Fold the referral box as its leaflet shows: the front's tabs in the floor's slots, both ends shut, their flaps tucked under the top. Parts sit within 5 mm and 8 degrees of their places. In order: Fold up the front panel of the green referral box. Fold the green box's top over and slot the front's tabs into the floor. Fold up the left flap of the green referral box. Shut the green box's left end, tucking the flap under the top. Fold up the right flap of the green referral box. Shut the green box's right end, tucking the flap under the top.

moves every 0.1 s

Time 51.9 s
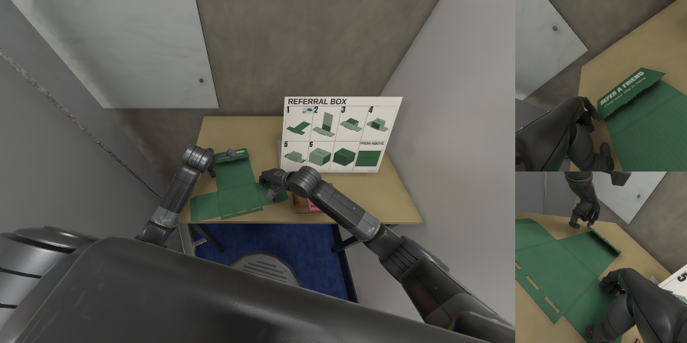C556 R510651326486599493449499586072t514503624i521589625m504589625r487590622l472592608e589613259 L449648351501600498527498404029t516483607i516423607m506456575r490460566l479461560e422626261 E514555

L474482523502500492500
L479490530503500485500
L484496532504500481500
L485497529505499480500
L487498524505499479500
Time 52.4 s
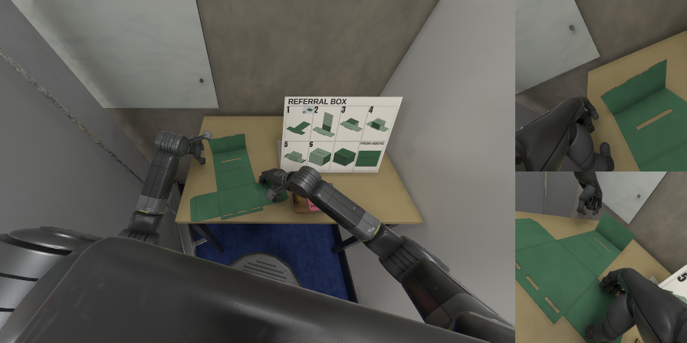C556 R510651326486599493449499586072t514503624i521589625m504589625r487590622l472592608e589613259 L440642363523597503526497404029t516483607i516422607m506456575r490460566l479461560e418623266 E514555

L488498520505499479500
L491498517505500479500
L492498514505499479500
L494498511505499479500
L496499508505499480500
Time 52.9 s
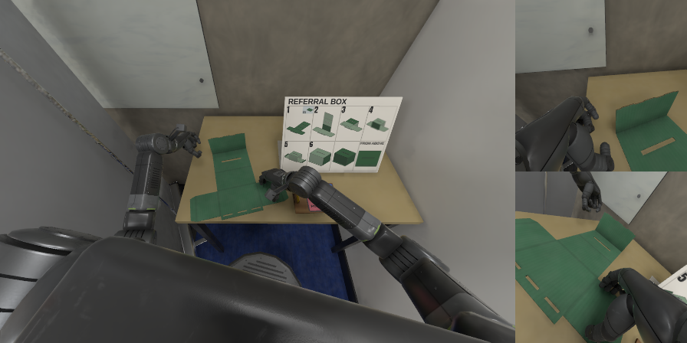C556 R510651326486599493449499586072t514503624i521589625m504589625r487590622l472592608e589613259 L436641371555583511526496404029t516483607i516422607m506456575r490460566l479461560e418623266 E514555

L497500507505500480500
L498501506505500479500
L499500505504499479500
L500500503504499479500
L501500502504499479500
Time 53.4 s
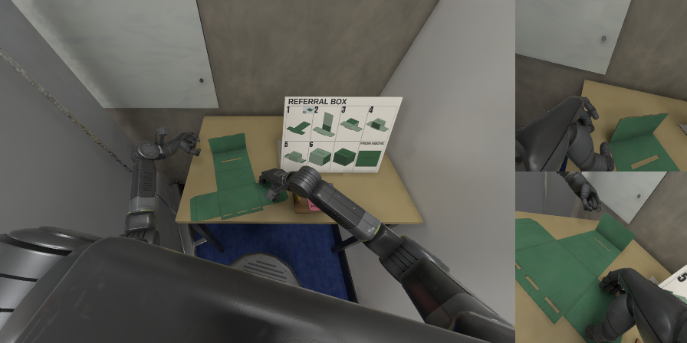C556 R510651326486599493449499586072t514503624i521589625m504589625r487590622l472592608e589613259 L437640374579558517525495403029t516483607i516422607m506456575r490460566l479461560e420624266 E514555

L502500502505500481500
L502500502503500487500
hold
hold
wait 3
L502500500
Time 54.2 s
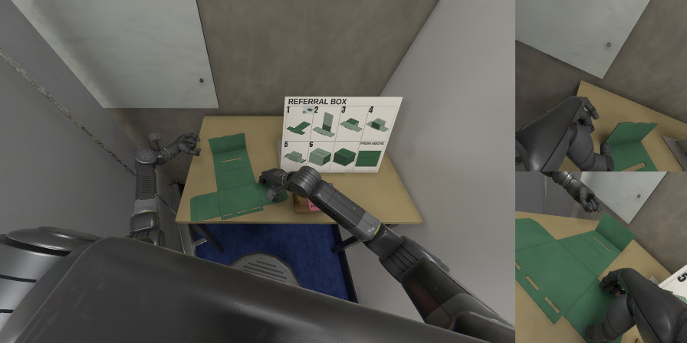C556 R510651326486599493449499586072t514503624i521589625m504589625r487590622l472592608e589613259 L437639375589542520524494403029t516483607i516422607m506456575r490460566l479461560e423625266 E514555

hold
hold
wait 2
Lt500502504i500497506m500500504
Lt503509512i500488514m499499520r500502511l501501504
Lt500518516i502478516m498478541r499492537l501500525
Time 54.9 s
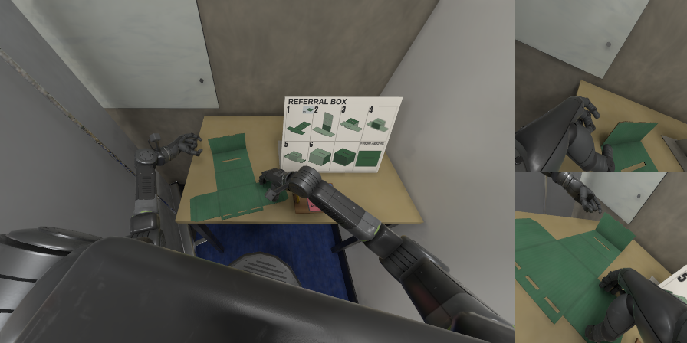C556 R510651326486599493449499586072t514503624i521589625m504589625r487590622l472592608e589613259 L437639374589542520524494403038t518489615i516414618m506457587r490462573l479462562e423625266 E514555

Lt497523512i504477509m498445544r495456554l497477546
Lt498520505i505486503m499446529r498432541l492442540
Lm500463509l492437517
Lt500505499i502499500m500482500r501475500l497461498
Lr500491498l500484493
